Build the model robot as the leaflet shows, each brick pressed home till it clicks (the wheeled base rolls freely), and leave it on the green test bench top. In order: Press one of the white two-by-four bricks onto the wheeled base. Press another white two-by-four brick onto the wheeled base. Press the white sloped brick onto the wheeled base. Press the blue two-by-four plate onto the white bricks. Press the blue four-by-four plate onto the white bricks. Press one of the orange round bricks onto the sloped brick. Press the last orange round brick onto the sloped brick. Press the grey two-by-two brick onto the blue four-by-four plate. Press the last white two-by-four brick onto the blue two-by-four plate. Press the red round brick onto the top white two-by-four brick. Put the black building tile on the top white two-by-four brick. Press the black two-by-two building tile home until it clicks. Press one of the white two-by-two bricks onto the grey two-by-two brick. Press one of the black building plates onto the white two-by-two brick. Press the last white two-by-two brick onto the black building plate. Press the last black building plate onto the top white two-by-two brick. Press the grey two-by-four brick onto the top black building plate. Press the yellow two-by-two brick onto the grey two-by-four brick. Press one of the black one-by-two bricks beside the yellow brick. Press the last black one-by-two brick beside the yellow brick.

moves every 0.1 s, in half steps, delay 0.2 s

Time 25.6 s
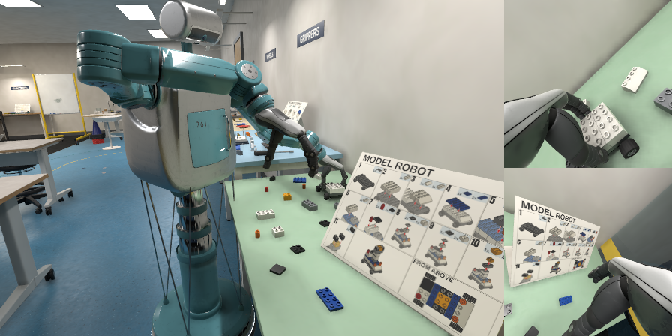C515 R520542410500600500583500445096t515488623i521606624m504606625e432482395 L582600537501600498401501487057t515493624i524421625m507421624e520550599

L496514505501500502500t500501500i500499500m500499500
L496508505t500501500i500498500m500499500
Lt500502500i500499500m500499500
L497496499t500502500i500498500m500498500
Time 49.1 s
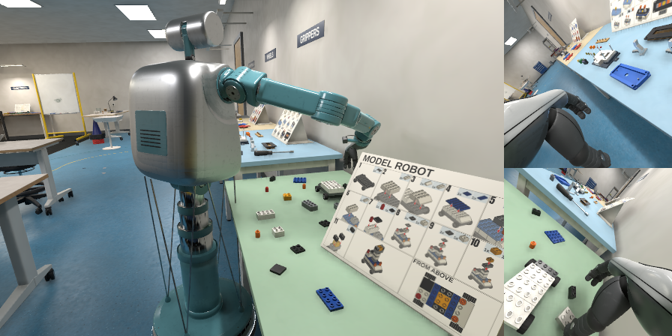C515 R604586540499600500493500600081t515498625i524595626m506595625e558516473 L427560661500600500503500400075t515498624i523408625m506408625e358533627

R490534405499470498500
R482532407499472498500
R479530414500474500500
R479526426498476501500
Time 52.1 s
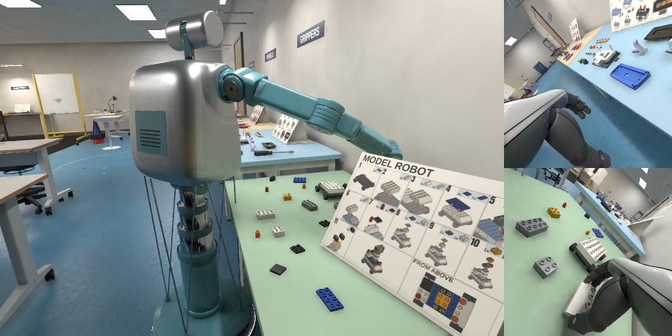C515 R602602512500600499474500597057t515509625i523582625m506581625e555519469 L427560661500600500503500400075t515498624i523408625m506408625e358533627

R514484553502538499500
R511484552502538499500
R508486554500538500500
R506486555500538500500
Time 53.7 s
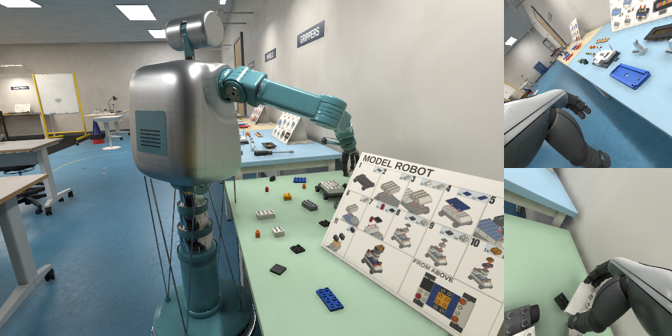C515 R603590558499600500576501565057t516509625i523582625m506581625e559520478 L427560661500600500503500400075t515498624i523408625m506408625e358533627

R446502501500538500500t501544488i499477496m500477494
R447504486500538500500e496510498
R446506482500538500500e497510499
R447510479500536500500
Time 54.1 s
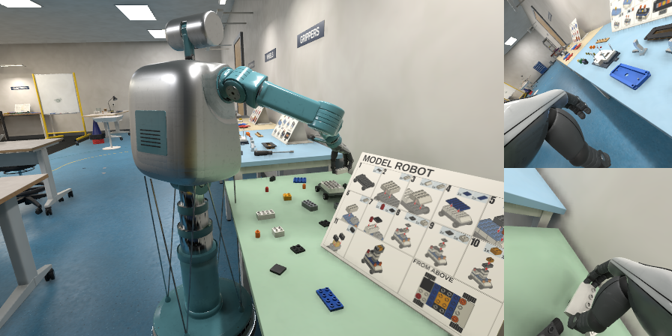C515 R593589560499600500591501542057t515510624i523581625m506581625e557524479 L427560661500600500503500400075t515498624i523408625m506408625e358533627

R448512481498534501500
R460516485498526501500
R473522491498514501500
R485528495500506500500t505544488
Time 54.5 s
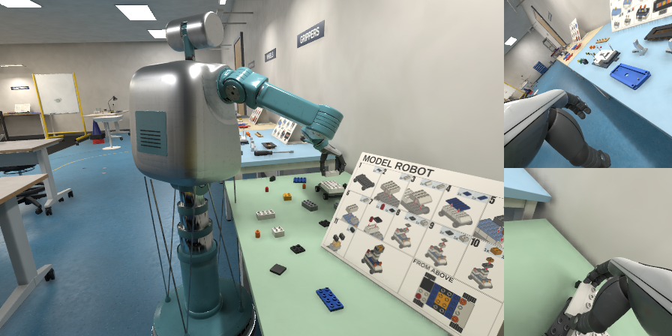C515 R582591556499600500599501517057t513510624i524581625m506582625e556528480 L427560661500600500503500400075t515498624i523408625m506408625e358533627

R494528499
R500518500
hold
hold
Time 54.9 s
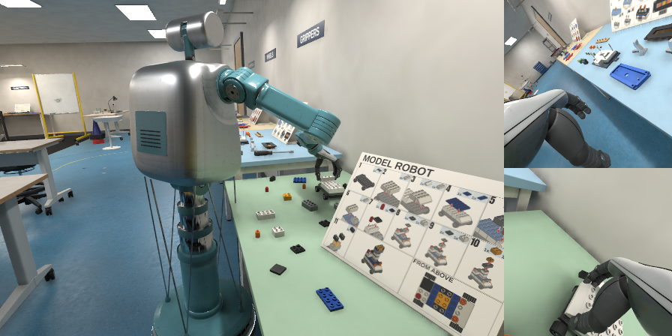C515 R579597555500600500599500512057t514510624i524581625m506582625e555531480 L427560661500600500503500400075t515498624i523408625m506408625e358533627

hold
R499500498
R498502497498500501500
R499506494
R500510496
R500512500
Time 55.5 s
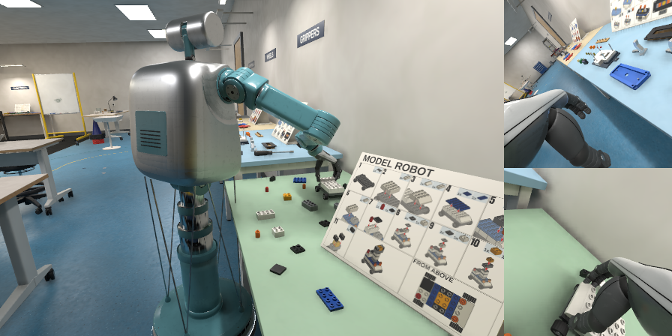C515 R579597555499600500599501512057t514510624i524581625m506582625e555531480 L427560661500600500503500400075t515498624i523408625m506408625e358533627

R499514503
R500514500
R501518497
R501522497
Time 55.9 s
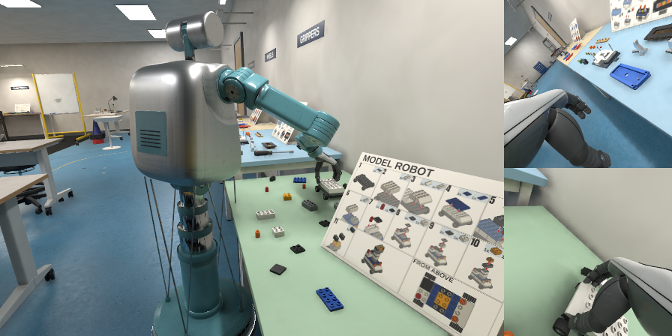C515 R579599555499600500599501512057t515509624i524581625m506581625e554531480 L427560661500600500503500400075t515498624i523408625m506408625e358533627

R500526496
R500526496
R500526496
R498526497
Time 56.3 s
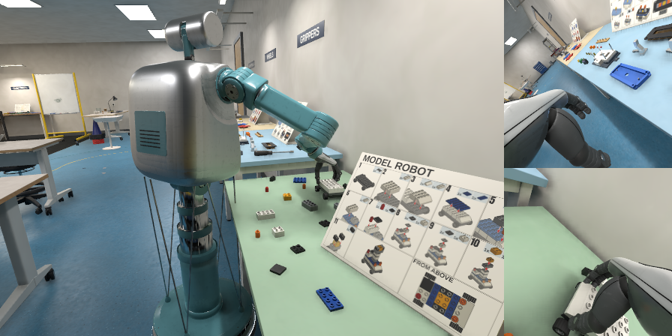C515 R579600555500600500599500512057t514509624i524580625m506581625e554532481 L427560661500600500503500400075t515498624i523408625m506408625e358533627

hold
R499528494
R499530494
hold
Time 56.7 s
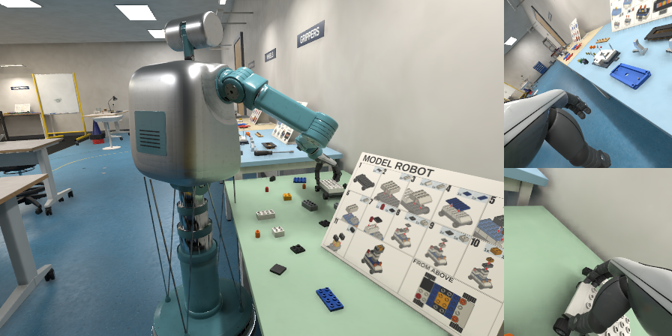C515 R579600555500600501599500512057t514508624i524580625m506580625e554532481 L427560660500600500503500400075t515498624i523408625m506408625e358533627

hold
R501510497498500501500t503535494i499484498m500484497
R499514494t501512500i500495500m500494500
R497512495499500503500t500499500i500501500m499500500
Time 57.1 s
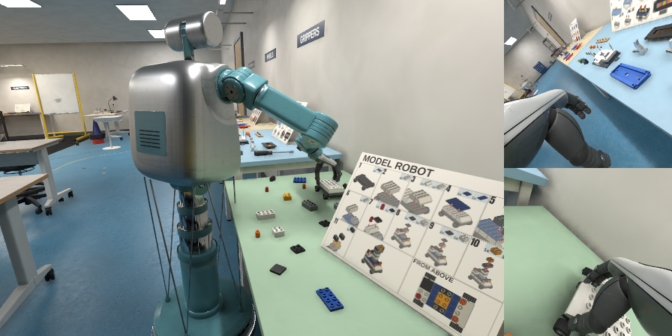C515 R579600555500600501599500512057t514508624i524580625m506580624e554532481 L427560660500600500503500400075t515498624i523408625m506408625e358533627

R497508495t500499500m500501500
Rt500499500i500502500m500501500
R497498499t500498500i500502500m500501500
R497480499t500495499i500505500m500505500
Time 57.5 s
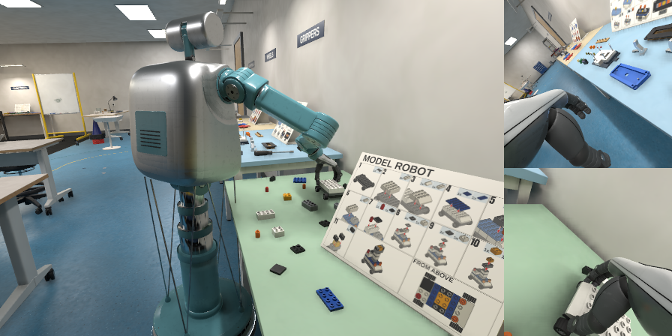C515 R579601554499600500599501512062t514505624i524582625m506582625e554532480 L427560661500600500503500400075t515498624i523408625m506408625e358533628

R500460500t500494500i500510500m500512500
R502450499t501497500i500507500m500510500
R501450502m500504500
R500468500t501502500
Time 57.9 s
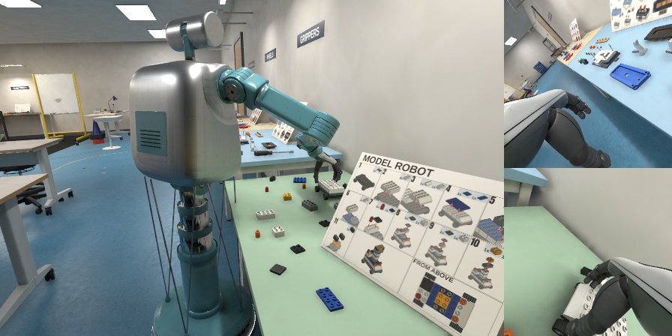C515 R579596554499600500599501512075t514500624i524590625m506591625e555529479 L427560661500600500503500400075t515498624i523408625m506408625e358533628

hold
hold
hold
Ri500501500m500498500
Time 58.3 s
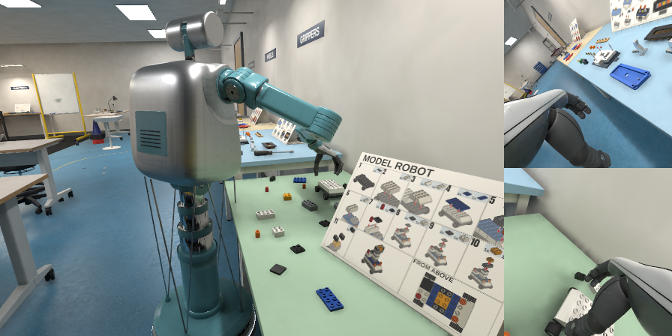C515 R579590554499600500599501512075t515502624i524591625m506592625e556528479 L427560661500600500503500400075t515498624i523408625m506408625e358533627

Rt500497501i498505501m499488499
Rt500492500i495510500m499463481
Rt500489499i493511498m499457462
Rt500490499i494508498m500469458
Ri498505499m500490472
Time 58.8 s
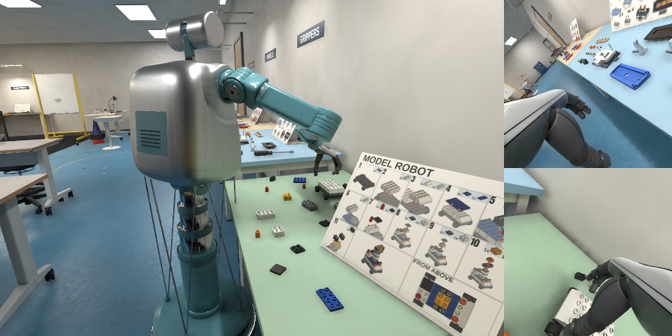C515 R579590554499600500599501512069t515494624i519601625m505555606e556528479 L427560661500600500503500400075t515498624i523408625m506408625e358533628

Ri498502499m501497489
Ri499500500m501499494
Rm501499496
hold
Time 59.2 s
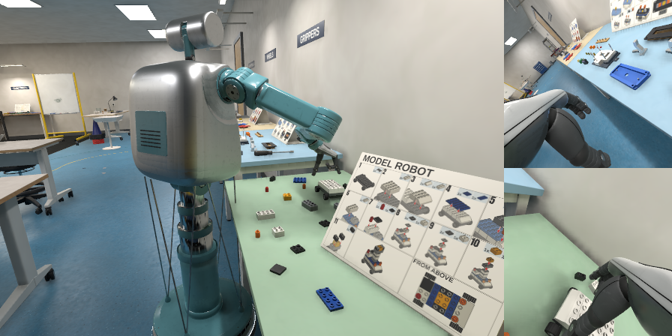C515 R579590554499600500599501512071t515488623i516604624m506544578e556528479 L427560661500600500503500400075t515498624i523408625m506408625e358533628

hold
R501500502e496508500
Re485528498
Re473544495
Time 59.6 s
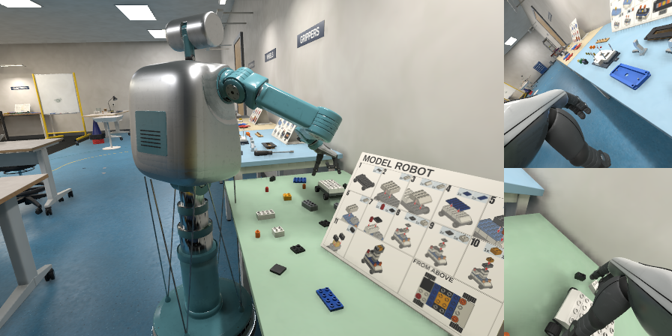C515 R579590554499600500599501512071t515488623i516606624m506544575e555528479 L427560661500600500503500400075t515498624i523408625m506408625e358533627

Re465552496
Re460554499
Re454558503
R500500500e450560507
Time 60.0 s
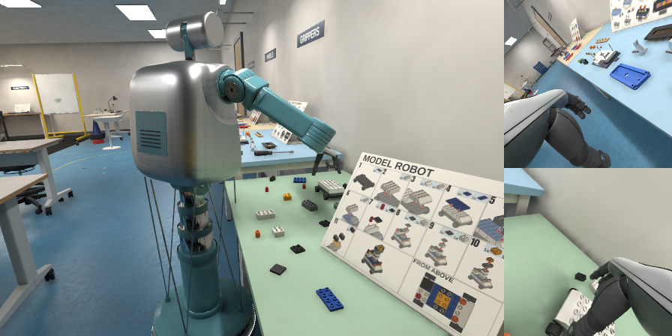C515 R579590554498600500599502512071t515488623i516606624m506544575e548539478 L427560661500600500503500400075t515498624i523408625m506408625e358533627

Re447560514
Re442558520
Re439556527
Re437554532
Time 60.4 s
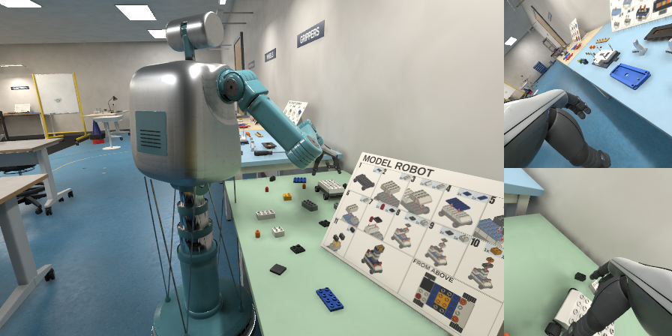C515 R579590554498600500599502512072t515488623i516606624m506544575e537551480 L427560661500600500503500400075t515498624i523408625m506408625e358533627

Re436550538
Re442542539
R500500500
hold
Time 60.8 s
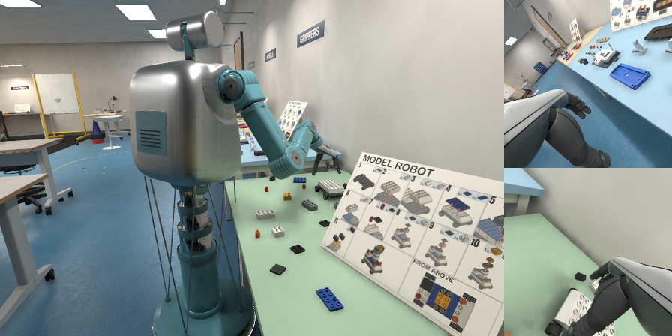C515 R579590554498600500599502512072t515488623i516606624m506544575e524562488 L427560661500600500503500400075t515498624i523408625m506408625e358533627

hold
hold
R499494479t500507502i500498501
R498488456t500513502i500493502
R498482433t500515500i500489502
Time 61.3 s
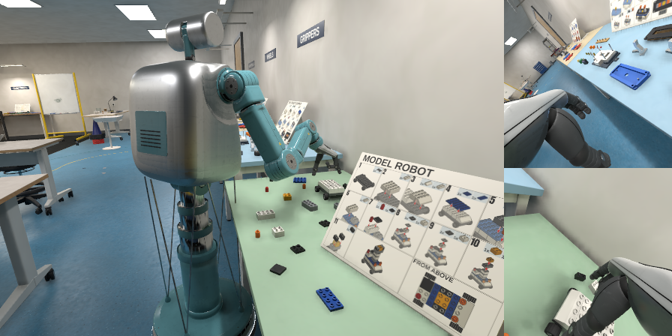C515 R579590554498600500599502512071t515488623i516606624m506544575e523562487 L427560661500600500503500400075t515498624i523408625m506408625e358533628

R495480416t500511497i500488501
R489478403t500509491i500489495
R486478398t500511484i499490490
R482480396499500498500t500509486i500489484
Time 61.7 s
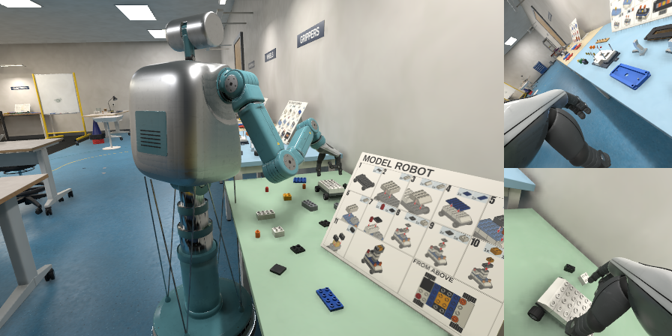C515 R578586538499600500599501512048t516505623i516592626m506544575e518559472 L427560661500600500503500400075t515498624i523408625m506408625e358533627

R477484396499502498500t501510490i501490486
R473486397500504500500t500504496i501491492
R469488397498506501500t500503499i500497498
R462492398498508501500
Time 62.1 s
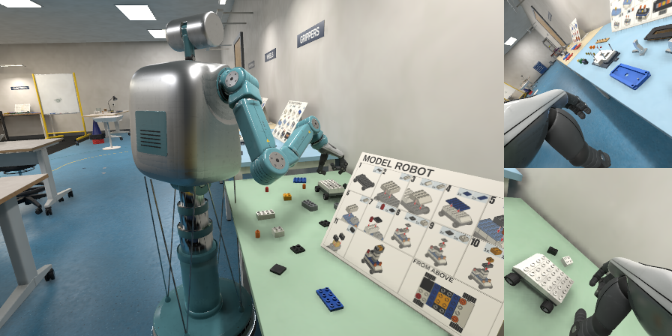C515 R574582516500600500599500511027t516518607i516577608m506544575e505553455 L427560661500600500503500400075t515498624i523408625m506408625e358533627

R459496401500512500500t500504499i500496499m500500498
R455498401500514500500t500501500i500498500m500500499
R451500403497514499500t500502499i500496499
R448504405497514499500t501507499i501493498m500500497
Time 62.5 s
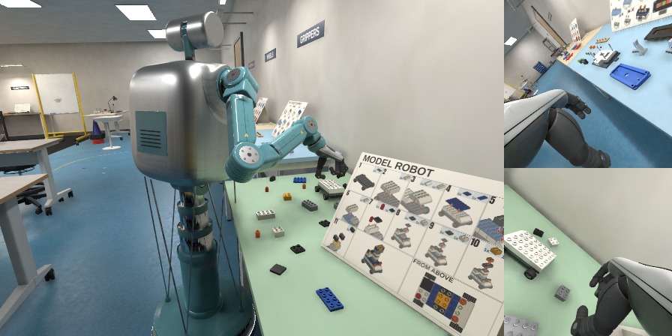C515 R566580494499600501600501504022t516521606i517573607m506544574e484545445 L427560661500600500503500400075t515498624i523408625m506408625e358533627

R444506407500514500500t500499500i500499500m500500501
R441508410500514500500t500498501i499503501
R438510412500514500500i499505501e407438509
R436514413500514500500e421424505
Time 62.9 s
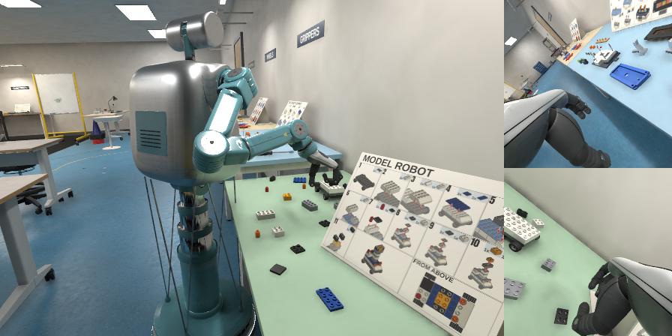C515 R555581473500600500600500494018t516523606i517569607m506544573e462534444 L427560661500600500503500400075t515498624i523408625m506408625e358533627

R438514412500514500500e429430511
R441516410500514500500e438460529
R444516410500514500500e446486541
R447518408498514501500e458498538
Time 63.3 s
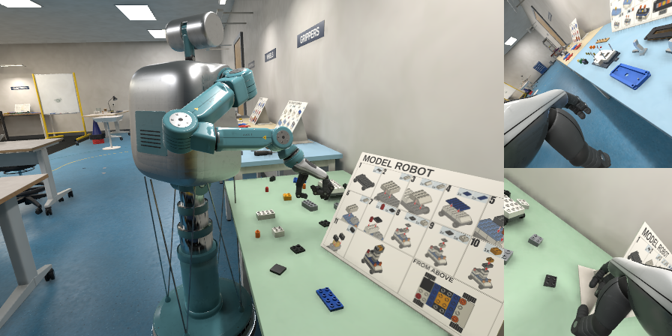C515 R542584454500600500599500484022t516521607i517573607m506544574e446521447 L427560661500600500503500400075t515498624i523408625m506408625e358533627

R454520404498514501500e475500525
R462524401499514498500e488496510
R470526399499514498500e502498496
R478528398500514500500e519500481
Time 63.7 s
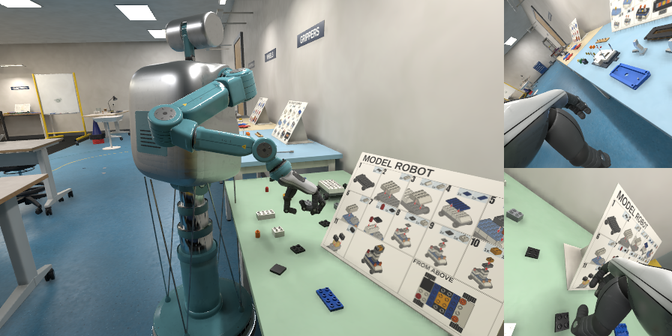C515 R531588433500600500596500474022t516521607i517573607m506544574e439519452 L427560661500600500503500400075t515498624i523408625m506408625e358533628

R493530398500514500500
R510534399498514501500
R524538402498514501500e561514457
R530538405497514499500e567534468
